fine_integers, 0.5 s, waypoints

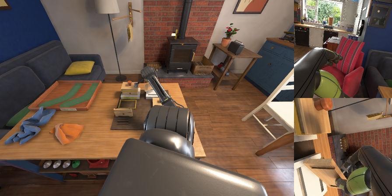R 240 -744 166, -34 -45 -83, 76 -65 4, 1, tips 15 36 124, 16 58 125, 6 45 63, -10 43 56, -22 41 51. L 489 221 338, 71 -42 -56, -67 -64 -37, 96, tips 15 12 123, 21 -106 124, 4 -106 125, -13 -107 122, -28 -104 102. Base. Head -71 43. Camera 47 -80 642, 23 -69 -69, -95 -32 0
24031,-74361,16593,25130,11380,-7480,65,1548,3574,12428,1643,5764,12540,628,4513,6264,-1010,4301,5579,-2159,4136,5116,48871,22053,33787,24099,-13226,14577,9600,1501,1195,12310,2112,-10564,12424,398,-10617,12530,-1256,-10691,12154,-2816,-10436,10223,0,0,0,-12450,7532

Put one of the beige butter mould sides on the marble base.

22765,-79117,14573,27472,6591,-8475,0,1705,4751,12072,1793,4628,12144,625,4511,6249,-1025,4333,5554,-2117,4134,5118,48897,22050,33774,24090,-13217,14588,9600,1500,1195,12310,2112,-10562,12425,398,-10616,12531,-1257,-10692,12153,-2816,-10435,10223,4,-2,1,-12445,7532
